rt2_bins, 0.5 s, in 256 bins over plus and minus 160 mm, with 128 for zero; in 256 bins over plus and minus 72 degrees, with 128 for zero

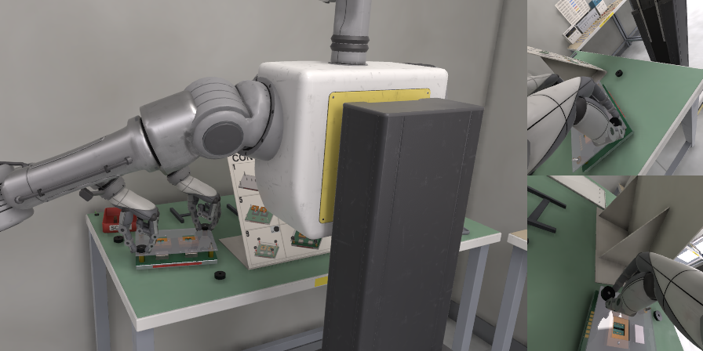R 501 83 59, 0 1 -100, -47 -88 -1, 4, tips 16 38 135, 17 70 134, 7 47 71, -11 45 63. L 437 272 60, 1 0 -100, 40 92 0, 9, tips 16 -32 134, 17 -66 135, 7 -48 67, -11 -47 60. Base. Camera -637 564 589, 83 -48 -30, -49 -87 4

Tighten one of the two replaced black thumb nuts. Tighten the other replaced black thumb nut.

0 129 128 127 128 128 95 255 128 128 128 128 128 128 128 130 126 128 129 126 128 128 128 128 128 95 255 128 128 128 128 129 128 128 128 128 128 128 128 128 128 128
